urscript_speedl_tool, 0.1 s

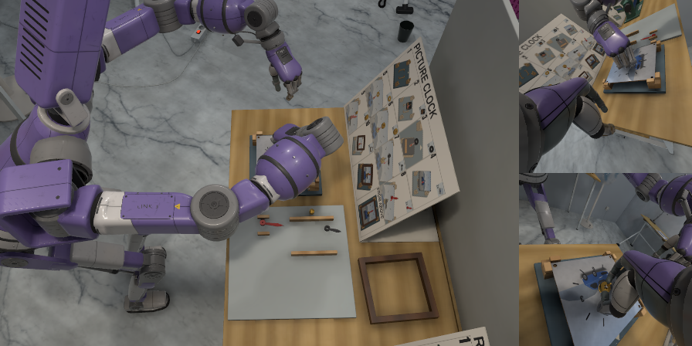R 34 1006 630, 0 100 -1, -62 1 78, 8, tips 17 30 107, 18 62 109, 7 44 74, -10 40 66. L 32 967 821, 0 100 -1, -64 1 77, 16, tips 15 -25 125, 15 -68 125, 6 -43 74, -10 -41 66. Base. Camera 1043, -3 86 50, 100 4 0

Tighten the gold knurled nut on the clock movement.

speedl(in_tool([0.007, -0.010, 0.001, 0.06, 0.03, 2.02]), a=5) # right
rq_move(255) # right
set_thumb([-0.003, 0.043, -0.018]) # right
set_index([0.001, -0.045, -0.018]) # right
set_middle([0.000, 0.000, -0.021]) # right
set_ring([0.000, 0.000, -0.021]) # right
speedl(in_tool([0.000, 0.000, 0.000, 0.00, 0.00, 0.00]), a=5) # left
rq_move(214) # left
set_thumb([0.000, 0.000, 0.000]) # left
set_index([0.000, 0.000, 0.000]) # left
set_middle([0.000, 0.000, 0.000]) # left
set_ring([0.000, 0.000, 0.000]) # left
set_base([0.000, 0.000, 0.00])
